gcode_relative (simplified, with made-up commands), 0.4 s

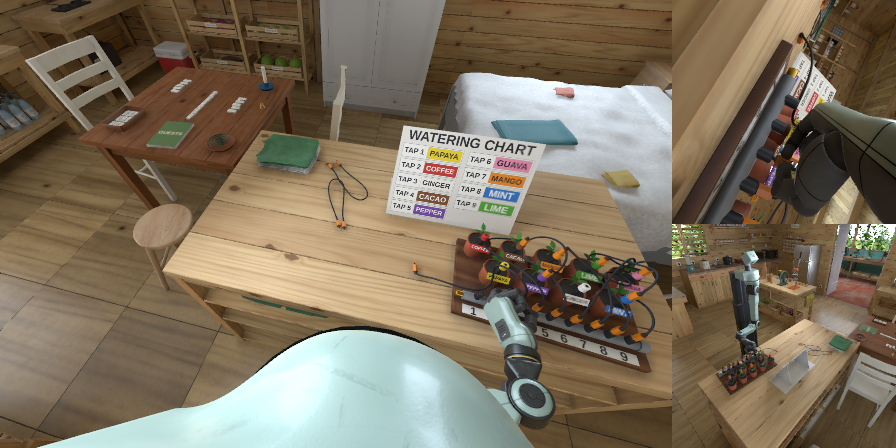R 482 -379 903, 74 -64 -20, 66 75 3, 0, tips 22 42 129, 24 67 132, 8 54 76, -13 52 67. Base. Camera 102 19 1575, 59 15 -79, 25 -97 0

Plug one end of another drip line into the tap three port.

G91 G1 X0.5 Y0.2 Z-2.9
M100 (thumb) 1.0 2.5 -0.5
M100 (index) 1.0 -2.1 -1.7
